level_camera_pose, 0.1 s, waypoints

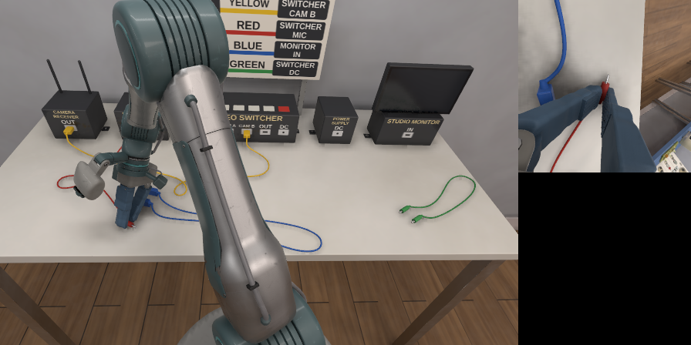R -300 626 481, -24 88 -42, -43 -48 -76, 7. Base. Camera 637, 4 68 73, 100 -5 0
R425656370476588458457452424007 B500500500

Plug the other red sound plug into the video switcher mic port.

R425656370476588458457452424003
